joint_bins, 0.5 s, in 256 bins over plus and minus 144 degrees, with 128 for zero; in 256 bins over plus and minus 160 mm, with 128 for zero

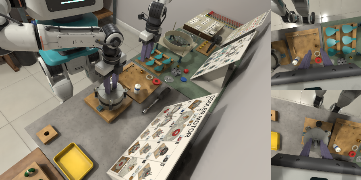R joints 95 13 -98 90 95 -83 62, 445 -6 119, 0 0 -100, -26 97 0, 35. L joints 83 68 -84 126 88 -91 69, 359 276 120, 0 -1 -100, -19 98 -1, 40. Torso joints 371. Base. Camera 815 -254 654, -43 48 -76, 62 77 13

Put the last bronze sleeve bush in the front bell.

133 128 131 128 132 124 127 79 128 128 128 128 128 128 128 79 129 128 128 128
